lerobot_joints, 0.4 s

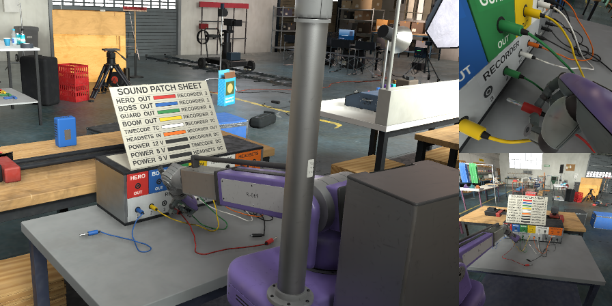R joints -6 79 167 -33 -58 112, 795 1 37, 43 20 -88, 13 -98 -16, 0, tips 18 35 104, 19 59 104, 7 32 70, -8 29 64, -17 31 57. Torso joints 654. Base. Camera -695 729 751, 81 -51 -28, -52 -85 4
{"j1.pos": -6.1, "j2.pos": 78.6, "j3.pos": 166.6, "j4.pos": -33.2, "j5.pos": -58.4, "j6.pos": 112.2, "grip.pos": 0, "thumb_x.pos": 17.8, "thumb_y.pos": 35.4, "thumb_z.pos": 104.1, "index_x.pos": 18.8, "index_y.pos": 59.1, "index_z.pos": 104.0, "middle_x.pos": 6.8, "middle_y.pos": 32.4, "middle_z.pos": 70.0, "ring_x.pos": -8.0, "ring_y.pos": 28.8, "ring_z.pos": 63.8, "little_x.pos": -17.4, "little_y.pos": 30.5, "little_z.pos": 56.8, "t1.pos": 654.5, "forward.pos": 0.0, "left.pos": 0.0, "turn_left.pos": 0.0}

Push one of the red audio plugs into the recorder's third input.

{"j1.pos": -6.2, "j2.pos": 78.9, "j3.pos": 189.3, "j4.pos": -33.0, "j5.pos": -58.1, "j6.pos": 111.9, "grip.pos": 0, "thumb_x.pos": 18.8, "thumb_y.pos": 38.4, "thumb_z.pos": 102.1, "index_x.pos": 19.8, "index_y.pos": 55.1, "index_z.pos": 102.0, "middle_x.pos": 6.8, "middle_y.pos": 32.4, "middle_z.pos": 69.9, "ring_x.pos": -7.7, "ring_y.pos": 29.1, "ring_z.pos": 63.4, "little_x.pos": -17.0, "little_y.pos": 30.8, "little_z.pos": 57.8, "t1.pos": 654.5, "forward.pos": -0.1, "left.pos": 0.2, "turn_left.pos": 0.0}
